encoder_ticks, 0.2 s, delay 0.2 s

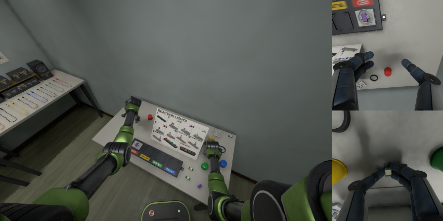R joints 16 2 75 -14 -37 -159, 500 -360 16, 0 0 -100, -87 49 0, 10, tips 0 -13 145, 12 13 146, -12 13 146. L joints -5 37 55 -34 -69 -120, 727 220 207, 0 0 -100, 66 75 0, 62, tips 0 40 145, 12 -39 146, -12 -39 146. Torso joints 812. Base. Camera 113 -5 995, 66 -4 -75, -6 -100 0
2234,2065,2896,1891,1621,243,10,0,-13,145,12,13,146,-12,13,146,1989,2468,2676,1663,1259,680,62,0,40,145,12,-39,146,-12,-39,146,812,0,0,2048

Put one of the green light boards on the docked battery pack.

2227,2031,3037,1915,1518,211,0,0,-10,143,12,9,145,-12,10,145,1989,2468,2678,1663,1258,679,62,0,40,145,12,-39,146,-12,-39,146,812,0,0,2048
